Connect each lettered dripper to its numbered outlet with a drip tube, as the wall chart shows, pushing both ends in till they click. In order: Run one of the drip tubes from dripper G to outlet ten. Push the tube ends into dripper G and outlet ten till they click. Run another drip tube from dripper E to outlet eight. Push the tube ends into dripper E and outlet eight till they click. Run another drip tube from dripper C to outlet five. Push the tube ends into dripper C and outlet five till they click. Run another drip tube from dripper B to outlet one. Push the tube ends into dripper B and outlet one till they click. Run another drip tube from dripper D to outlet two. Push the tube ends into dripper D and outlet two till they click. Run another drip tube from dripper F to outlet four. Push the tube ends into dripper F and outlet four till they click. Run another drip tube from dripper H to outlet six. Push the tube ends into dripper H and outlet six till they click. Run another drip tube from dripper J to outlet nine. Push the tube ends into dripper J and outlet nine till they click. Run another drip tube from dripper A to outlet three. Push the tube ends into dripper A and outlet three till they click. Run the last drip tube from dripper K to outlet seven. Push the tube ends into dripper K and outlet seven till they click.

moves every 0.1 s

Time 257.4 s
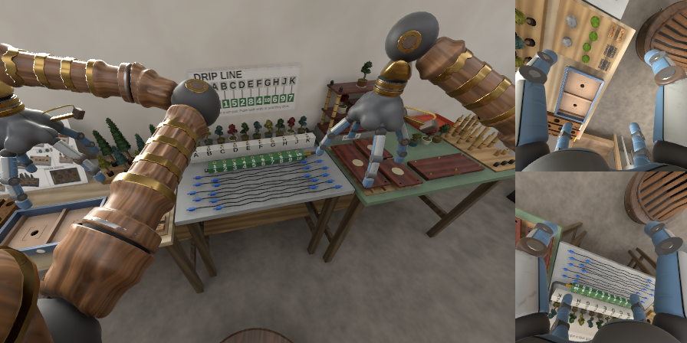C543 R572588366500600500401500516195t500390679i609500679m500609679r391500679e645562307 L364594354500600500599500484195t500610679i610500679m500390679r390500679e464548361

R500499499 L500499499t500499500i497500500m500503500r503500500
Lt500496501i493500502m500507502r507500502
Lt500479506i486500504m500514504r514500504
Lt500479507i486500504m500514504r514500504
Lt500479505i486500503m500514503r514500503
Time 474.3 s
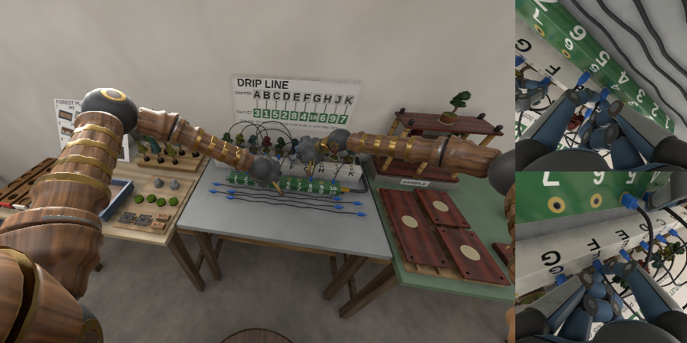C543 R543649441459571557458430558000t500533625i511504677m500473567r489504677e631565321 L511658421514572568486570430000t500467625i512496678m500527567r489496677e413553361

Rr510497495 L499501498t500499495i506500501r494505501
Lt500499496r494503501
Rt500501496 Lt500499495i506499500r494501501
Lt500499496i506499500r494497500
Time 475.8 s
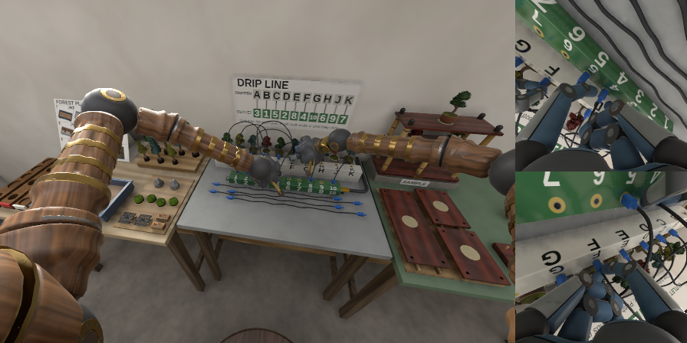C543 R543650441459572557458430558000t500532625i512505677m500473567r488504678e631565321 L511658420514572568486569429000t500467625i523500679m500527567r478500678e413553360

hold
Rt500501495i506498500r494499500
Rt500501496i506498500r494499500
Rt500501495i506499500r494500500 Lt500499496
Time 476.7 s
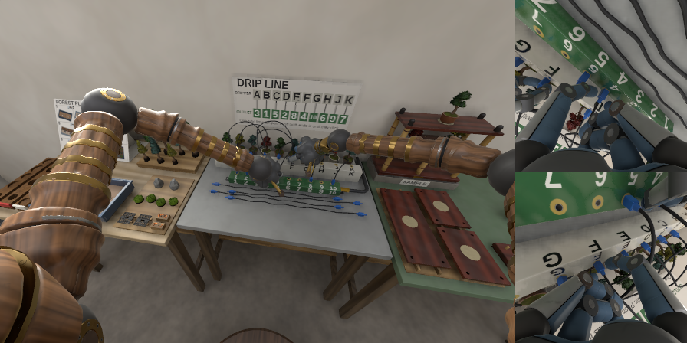C543 R543650440459572556458430558000t500533625i523500679m500473567r477501679e631565321 L511658420514572568486569429000t500467625i523500679m500527567r478500678e413553360

hold
hold
R504494493 L498494492
R509488486 L496488485t500499496
R517481476t500501496e518486484 L492482478500501500500t500499495e491486495
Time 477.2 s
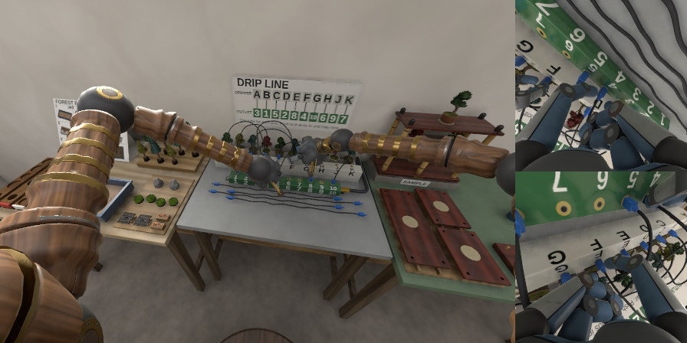C543 R545648438460572557458430558000t500533625i522500679m500473567r477501679e634563318 L510656417514572568486569429000t500467625i523500679m500527567r478500678e411551359

R522479469499498499500t500501495e522482478 L489479473499504501500t500499496e486479492
R525481469494495495500t500501496 L485479476493510502500e480467486
R524485471488492491500 L484483480486515504500t500498497e474466482
R521489473486490489500t500502497 L484486485483517506500e477472483
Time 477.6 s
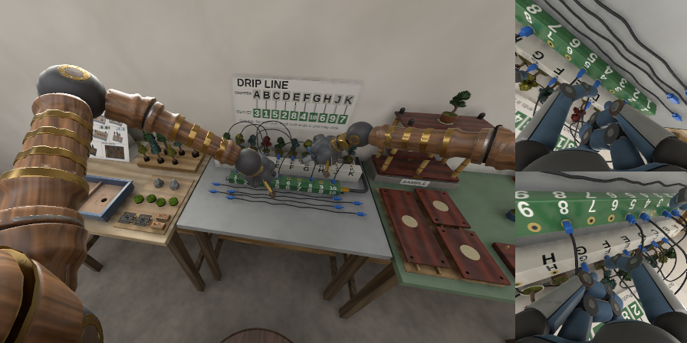C543 R555640425462579548450438561000t500533625i522500679m500473567r477500679e641553311 L504648407520579558474562426000t500467625i523500679m500527567r478500678e401538354

R520491475486490489500t500502497 L485489488483518506500e489470485
R521493475486491489500 L486490490484517507500
R521494475487492489500 L486491491485516508500
R521496475488491488500 L487492492486516508500t500499496e496501498
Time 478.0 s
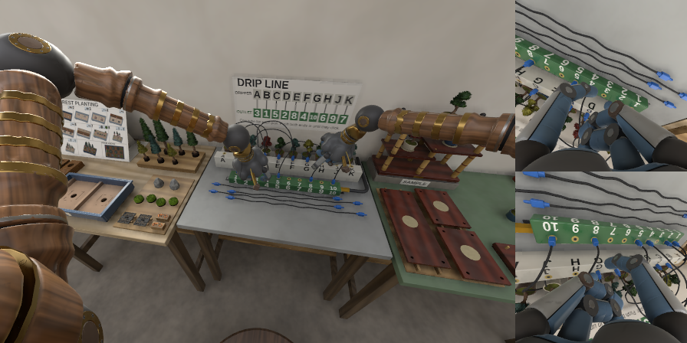C543 R565638413470591528433459563000t500533625i522500679m500473567r477500679e641546309 L498644401522592533449540424000t500467625i523500679m500527567r478500678e399525348

R522497473487490486500t500501496e488483507 L485494492485517510500t500499495e486525504
R522499471487490484500t500501495e486482509 L482497492484519512500t500499496e491533509
R523500472487490484500t500501496e485483509 L482498493485519513500e505524511
R524502472488491484500 L483500493487519514500t500498497e517513512
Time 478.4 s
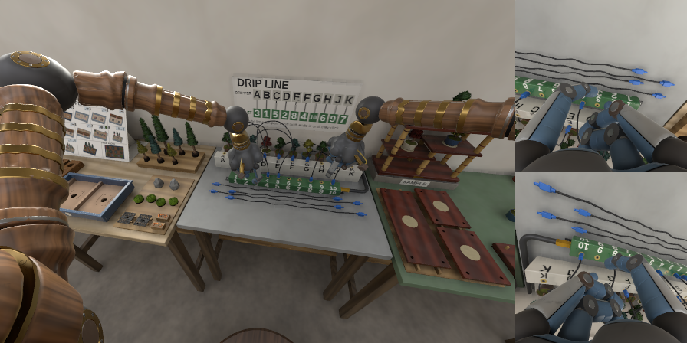C543 R577638401488599508419486557000t500533624i522500679m500473567r477500679e638538310 L491643397511599508425514435000t500467625i523500679m500527567r478500678e396533349

R524504473489490483500t500502497 L486501493488519516500
R523506473489490482500 L486502494489519517500
R521507475489490482500e485500514 L487505495490519517500
R518509476490490482500e488509515 L487508496492519518500
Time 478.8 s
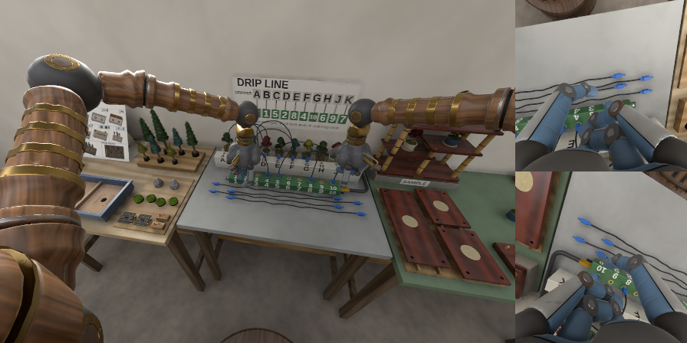C543 R587640389513599493411515544000t500533625i522500679m500473567r477500679e633533313 L483644394488599492410486459000t500467625i523500679m500527567r478500678e405535354

R517512476491491482500 L488509496494519519500t500499496
R516514477492490481500t500501496 L490511496495519519500t500499495
R514515480493490481500t500501495e485516518 L491512496496519520500t500499496e545508512
R511517482493490481500t500501496e484521520 L493514496497519520500e547508510
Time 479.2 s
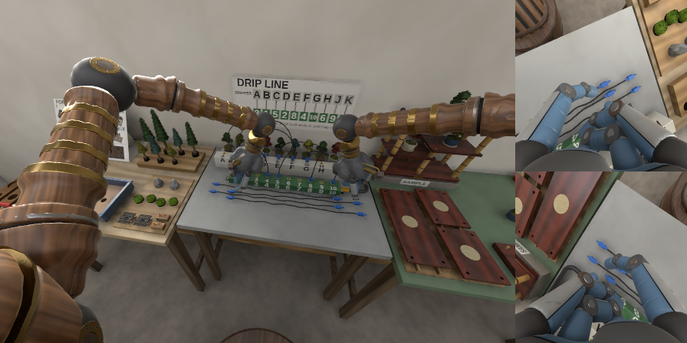C543 R596646380540591486414542528000t500533624i522500679m500473567r477500679e629536317 L477649393460591492410459487000t500467624i523500679m500527567r478500678e421537359

R509519483494490481500 L495516496499519520500t500498497
R505520486495491481500t500502497 L497518496500518520500
R502523488496492481500 L499521496501516519500
R500524490497494484500 L501523497502512515500
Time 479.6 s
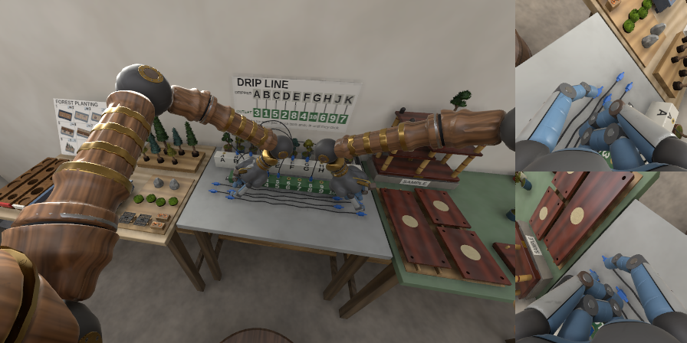C543 R600654374564576487426566513000t500533625i522500679m500473567r477500679e619542326 L475656392435576505425435510000t500467625i523500679m500527567r478500678e439542362

R498523494498497491500e480521517 L502522497502506508500e528520504
R497517497e487515511 L502517498501502503500t500499496
R497508497t500501496e493509506 L501508498t500499495
Rt500501495e499507502 Lt500499496
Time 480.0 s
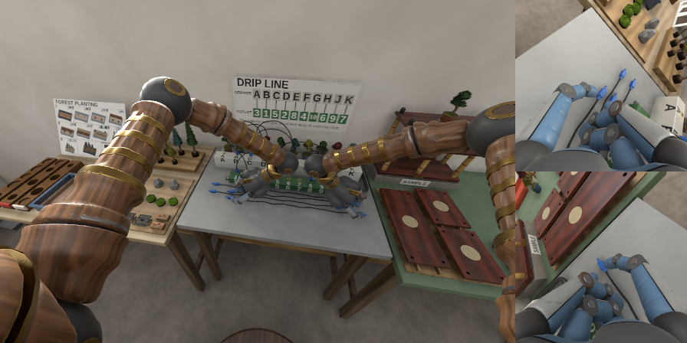C543 R599662372570570487431572510000t500533625i522500679m500473567r477500679e614547330 L475663392430571509430429513000t500467624i523500679m500527567r478500678e446548363

R499499499t500501496
Lt500498497
R500500500t500502497 L496502501
R503502500 L487509502501501500500
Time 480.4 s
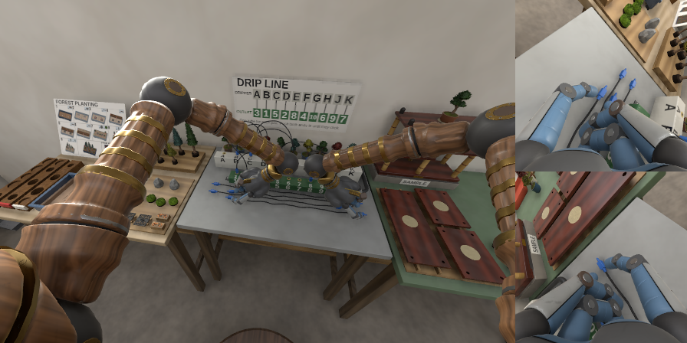C543 R599662372570570487431571510000t500533625i522500679m500473567r477500679e614548330 L475663392430571509430429513000t500467625i523500679m500527567r478500678e446548363

R505504500 L483513502
R505505500 L489510500
R505505500 L496506496500499500500t500499496
R506505500t500501496 L498502490500495500500t500499495
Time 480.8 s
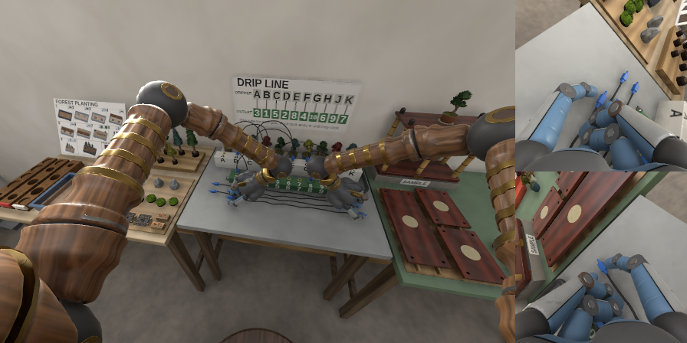C543 R602664372570570487431571510000t500533625i522500679m500473567r477500679e616550330 L471668392430571510430429513000t500467625i523500679m500527567r478500678e443550364

R506505500t500501495 L498500487500493500500t500499496
R505504500t500501496 L498500492
R504505500 Lt500498497
R502507500t500502497 L500501502r500500501
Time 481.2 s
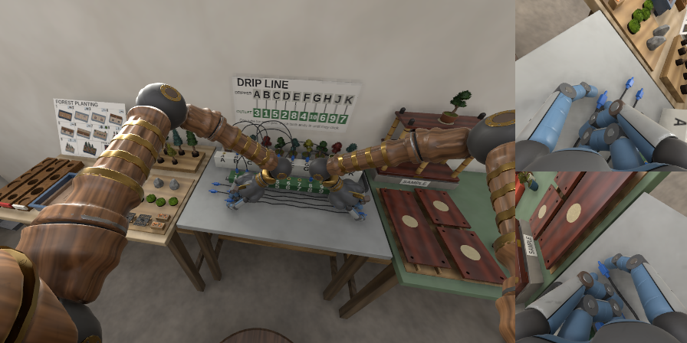C543 R604667373570570487431571510000t500533625i522500679m500473567r477500679e617551330 L470668389429571506430429508000t500467625i523500679m500527567r478500678e442551364

R500508499 L501503503
R499506499 L500504502
R499504499501500500500 L499504500
Lt500499496
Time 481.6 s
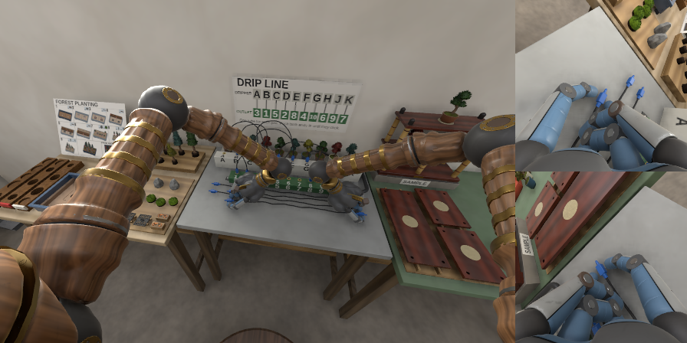C543 R604670373570570488431571511000t500533625i522500679m500473567r478499679e616554330 L470670390429571506430429508000t500467625i523500679m500527567r478501679e443553364

Rt500501496r500501500 Lt500499495r500499499
R500500499t500501495i500501501r500502500 Lt500499496r499498499
Rt500501496r500503500 Lr499497499
Ri501502501r500504501 Lt500498497i500499500r499496500
Rt500502497r501505501 L500500499r499496501
Ri502503501r501506501 Li494499500r506498500
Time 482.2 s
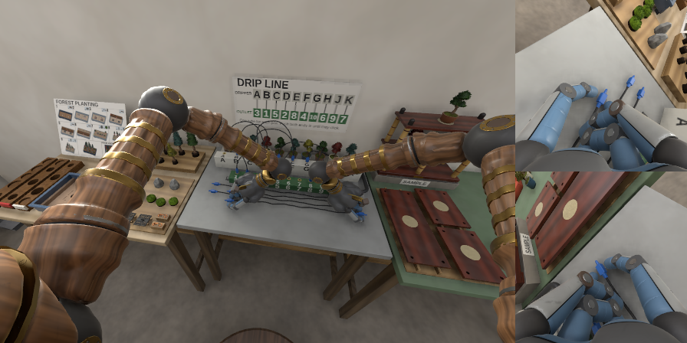C543 R604670373570570488431571511000t500533625i522500679m500473567r478500679e617554330 L470670390429571506430429508000t500467626i522500679m500527567r478500678e443553364

Rr500506500 Li488499494r509499497
Rr499506499 Li488499494
Lt500499496i491500495
Rt500501496i500500499r499500500 Lt500499495i495500498
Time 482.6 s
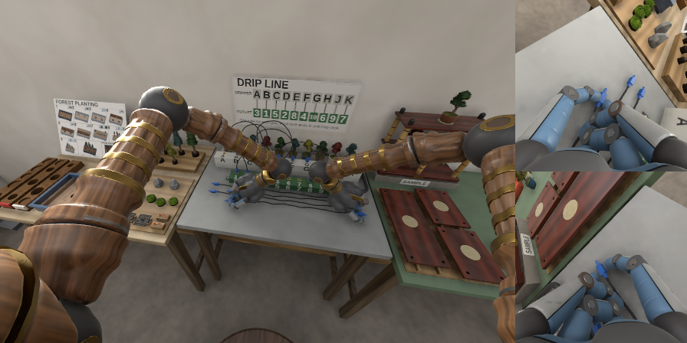C543 R605670373570570488431571511000t500533625i522500679m500473567r478501678e616554330 L470670390429571506430429508000t500467625i513500675m500527567r484500676e443553364

Rt500501495i500499499r498499501 Lt500499496i496500498
Rt500501496r498498501 Lr504498499
Ri501500500r497499502 Lt500498497
Rt500502497i501501501r497501502
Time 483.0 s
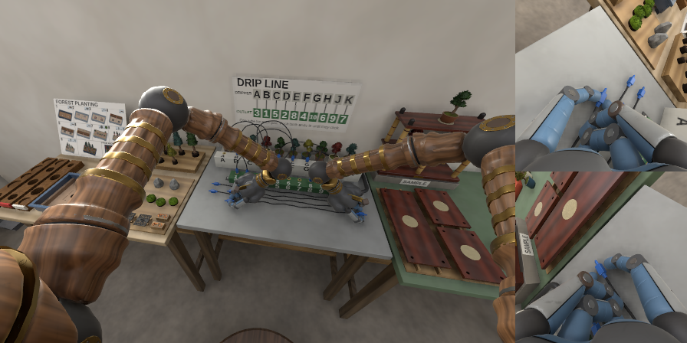C543 R604670373570570488431571511000t500533625i522499678m500473567r477498679e616554330 L470670390429571506430429508000t500467625i513500675m500527567r484500677e443553364

Rr497503502 Lt500499495r503499498
Ri502502502r498505502
Rr498506501
Ri502503502r498507500
Rt500501496i494501500r506504499
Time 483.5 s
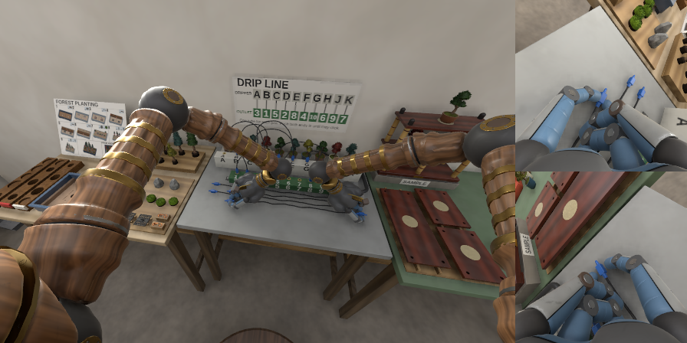C543 R605670373570570488431571511000t500533625i522500679m500473567r478500679e617554330 L470670390429571506430429508000t500468624i513500675m500527567r484500677e443553364

Rt500501495i489501495r512502494
Rt500501496
Ri493501495
Rt500502497r505502498
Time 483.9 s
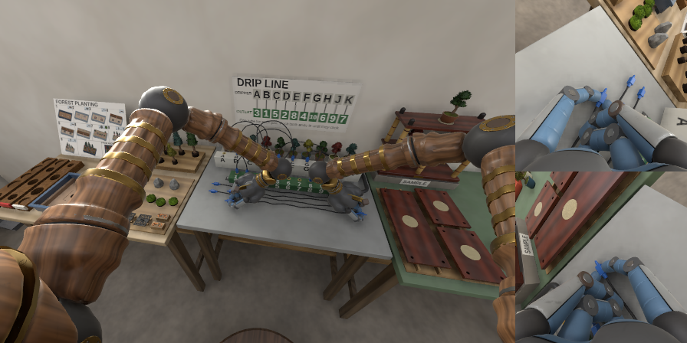C543 R604670373570570488431571511000t500533625i514500676m500473567r486501675e616554330 L470670390429571506430429508000t500468624i513500675m500527567r484500677e443553364

Ri496501498
Rr505502498
hold
hold
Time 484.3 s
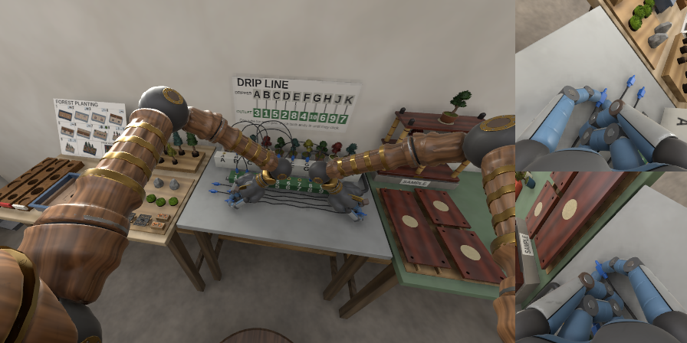C543 R605670373570570488431571511000t500533625i515501676m500473567r486501676e617554330 L470670390429571506430429508000t500468624i513500675m500527567r484500677e443553364

hold
Lt500499495i490501495r510500495
Li490501494
hold
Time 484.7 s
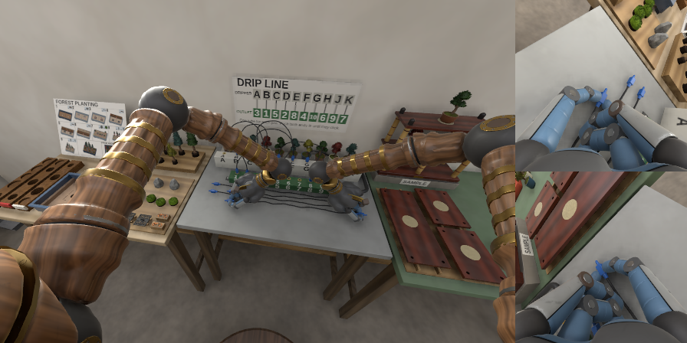C543 R604670373570570488431571511000t500533625i515501676m500473567r486501676e617554330 L470670390429571506430429508000t500468624i512500675m500527567r484500677e443553364

Lt500498496i491500495
Lt500498497
Lt500498498r510500494
Lt500498497
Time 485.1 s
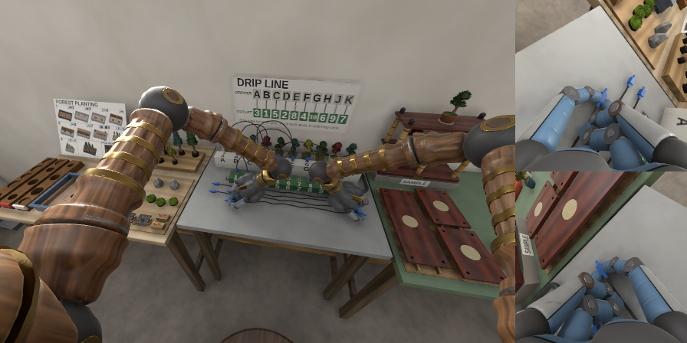C543 R604670373570570488431571511000t500533625i515501676m500473567r486501676e616554330 L470670390429571506430429508000t500467625i512500675m500527567r484500676e443553364

hold
hold
R500495499 L499495499
R500489499 L499489499
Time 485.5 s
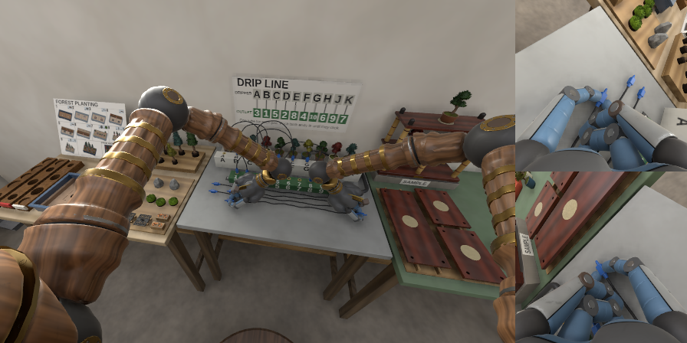C543 R605670373570570488431571511000t500533625i515501676m500473567r486502676e617553330 L470669390429571506430429508000t500467625i512500675m500527567r485500676e442553364

R499481499 L500483499
R498473499500500501500 L501476499501499499500
R497459504501501505500e507472490 L503463501500498496500e490475495
R497446509502503509500e512464484 L505453504499495492500e483467492
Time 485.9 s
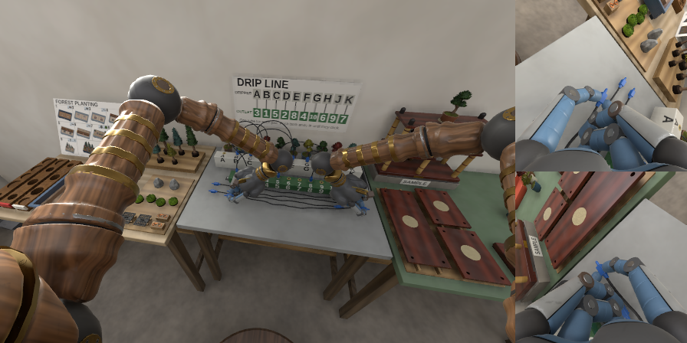C543 R604658374568572488428569512000t500533625i515502676m500473567r486503676e619544326 L471659390431573505428431507000t500467625i512500675m500527567r485500676e439545362

R496439516502506512500e513467481 L508447509500488489500e480471493
R496439524503510514500e511475484 L510446514500481488500e480478493
R496441533504512515500e506482489 L511449520501478487500e484484494
R497444539504512515500e501489495 L512452524502477487500e488488495
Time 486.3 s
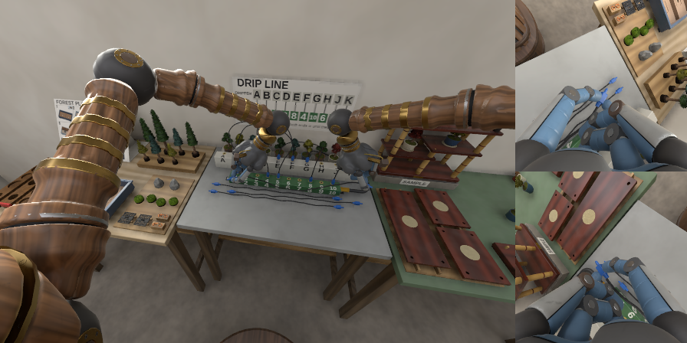C543 R601633384550585485418553524000t500533625i515502676m500473567r486503676e624531319 L476637396446584491417445488000t500467625i512500675m500527567r485500676e430533359

R499447543505512515500e496496501 L511455527503477487500e491492496
R501451545506513514500e493501505 L509457530504477487500e493494497
R505456548507513514500e491507510 L506461532505476488500e493497497
R508461550508513515500e488511514 L504464533507475488500e493497497
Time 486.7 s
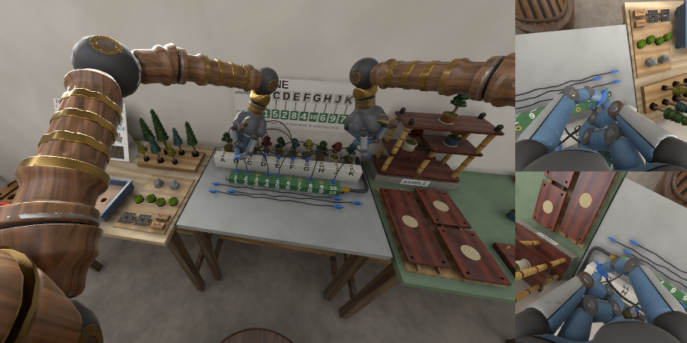C543 R601611404527595484416531544000t500533625i515502676m500473567r486503676e623529319 L481618409468593481419463456000t500467625i512500675m500527567r485500676e426528357

R509468550510513515500e485514516 L504471533509475488500e492498498
R509474549511514514500e482516518 L507476532510475489500e492507501
R505482546512514513500e483518517 L515484527509474492500e501516506
R501490541514514513500e489518513 L524492523506473495500e516516508
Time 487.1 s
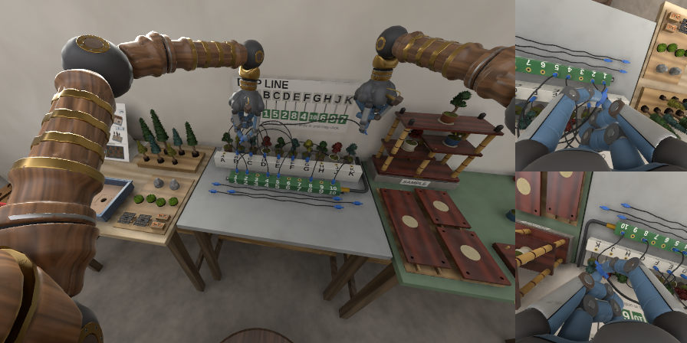C543 R604600426503600495423505563000t500533625i515501676m500473567r486503676e617535325 L486608423489598485438482423000t500467625i513500675m500527567r485500676e423529356

R497496532515515513500e504514502 L536496515504472497500e532512509
R493501523516515514500e520511491 L545499506502472499500e539511508
R488507511517513514500 L551505496503477500500e538510507
R484514500517510513500 L551513490505483499500e530508504
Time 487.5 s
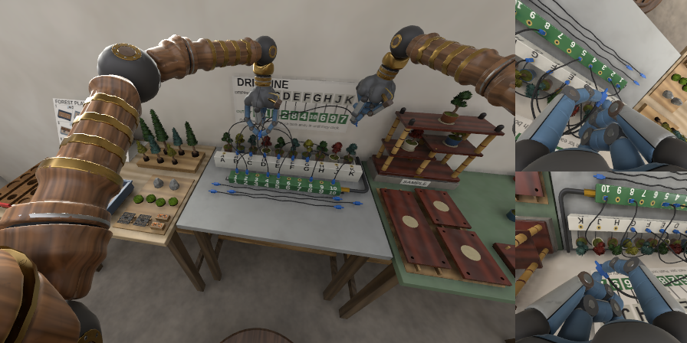C543 R600600438485597518439476576000t500533625i515501676m500473567r486503676e624538320 L505608426497599486473486405000t500467625i513500675m500527567r485500676e436532358

R484520492515505511500 L543519485511491497500
R486523488512501509500 L532523483517498496500e488499499
R486526486511500508500 L525525482521500496500e479503500
R485533482511500509500 L525530478523501495500e479508501
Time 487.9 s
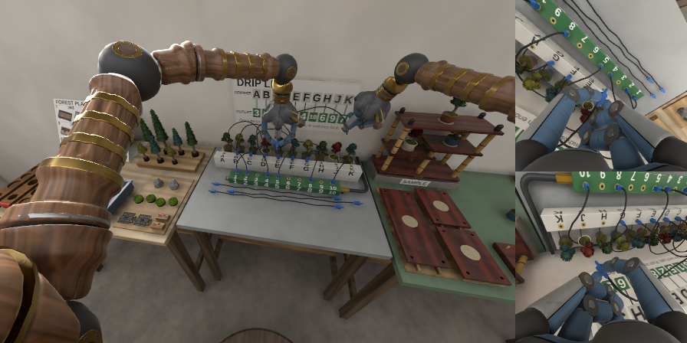C543 R593609435474589537447455572000t500533625i515501676m500473567r486503676e641544308 L521618421501600508481508402000t500467625i513500675m500527567r485500676e434531359

R486538478512500509500 L526534475525501494500e487506501
R489539477512500509500 L522536475524501494500e497500500
R491536479511500509500 L516535477523501495500e504499500
R491535481510500508500 L511534480522501495500e509505502
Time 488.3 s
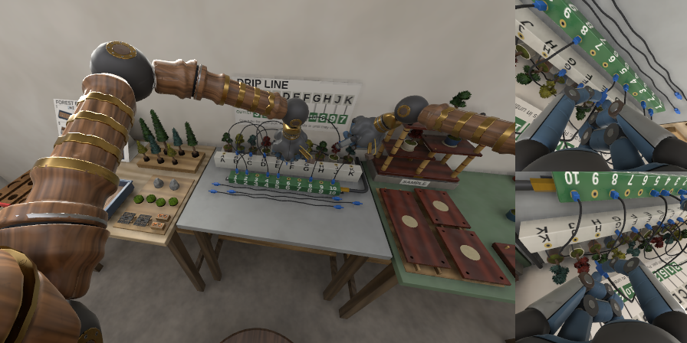C543 R588625427463578551454437563000t500533625i515501676m500473567r486503676e654557295 L531633413507590542483543411000t500467625i513500675m500527567r485500676e432531359

R492531486508499506500 L506532485522501495500e510513505
R494528491506499505500 L501530490522501495500e510523508
R494527498505500504500 L500528495519501496500e509529509
R490526507 L501527501513501497500e510529508
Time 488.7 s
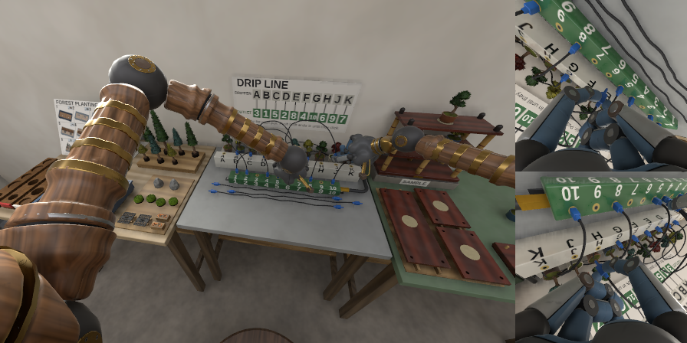C543 R586638424457570558459428556000t500533625i515501676m500473567r486503676e658570289 L533646411513573567487568428000t500467625i513500675m500527567r485500676e436538361

R487522515 L501523506507501499500
R484515518 L500515509
R485509517 L500509508
R488504513e487503519 L500505506
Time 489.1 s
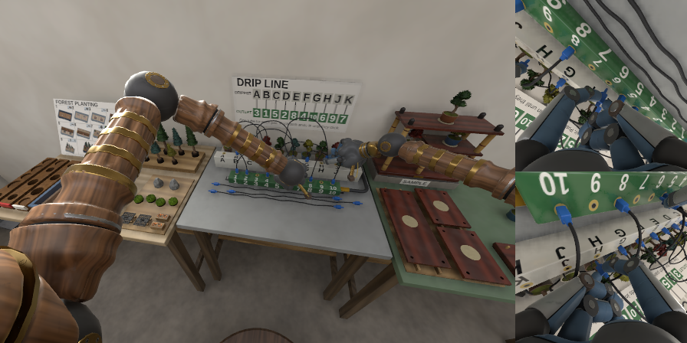C543 R580645431457569558460428556000t500533625i515501676m500473567r486503676e653575296 L534653414514569571487572432000t500467625i513500675m500527567r485500676e439545363

R491503509e490501514 L500503504
Re494503508
hold
L499499499
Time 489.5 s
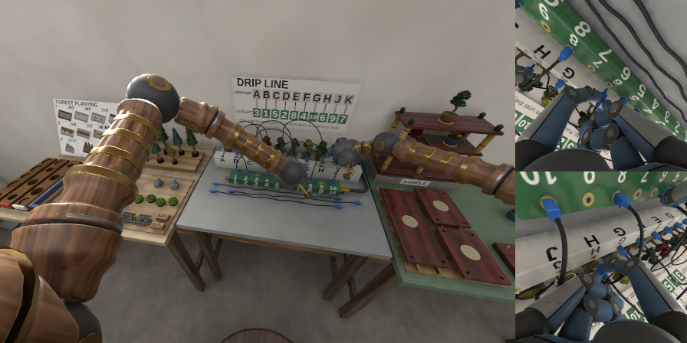C543 R578646434457569558460428556000t500533625i515501676m500473567r486503676e651575299 L535654416514569571487573432000t500467625i513500675m500527567r485500676e439546363

hold
hold
hold
R498498500
